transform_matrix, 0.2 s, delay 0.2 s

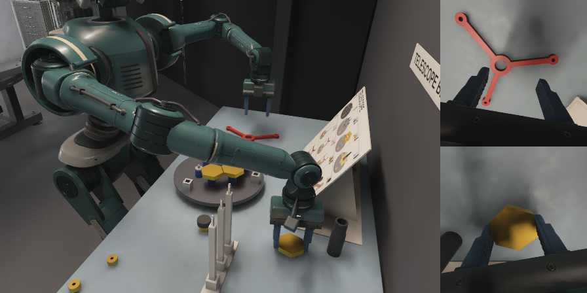R 612 -205 820, 1 -2 -100, -98 -20 -1, 57. L 398 319 911, 0 0 -100, 98 18 0, 69. Base. Camera 622 -753 1382, -28 82 -50, 94 33 1
right matrix: 0.201 -0.980 0.010 0.612 -0.979 -0.201 -0.021 -0.205 0.022 -0.005 -1.000 0.820; gripper: 0.057
left matrix: -0.180 0.984 -0.004 0.398 0.984 0.180 -0.003 0.319 -0.003 -0.004 -1.000 0.911; gripper: 0.069
base: 0.000 0.000 0.000

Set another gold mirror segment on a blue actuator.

right matrix: 0.253 -0.967 0.014 0.579 -0.967 -0.253 -0.021 -0.190 0.024 -0.008 -1.000 0.877; gripper: 0.047
left matrix: -0.180 0.984 -0.004 0.397 0.984 0.180 -0.003 0.319 -0.003 -0.004 -1.000 0.911
